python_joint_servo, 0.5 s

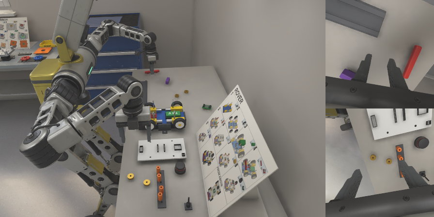R joints 128 82 -107 118 -75 106 -53, 330 -359 182, -1 0 -100, 100 1 -1, 78. L joints 120 78 -124 111 94 -84 39, 377 378 65, 0 0 -100, -13 99 0, 34. Torso joints 370. Base. Camera 419 -968 753, 1 81 -59, 100 -4 -3
right.servo_j([2.242, 1.424, -1.869, 2.067, -1.306, 1.852, -0.919])
right.gripper.move(0.078)
left.servo_j([2.096, 1.363, -2.162, 1.944, 1.645, -1.463, 0.673])
left.gripper.move(0.034)
torso.move(0.370)
base.move(0.000, 0.000, 0.000)

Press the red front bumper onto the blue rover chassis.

left.servo_j([2.047, 1.477, -2.139, 1.749, 1.592, -1.477, 0.411])
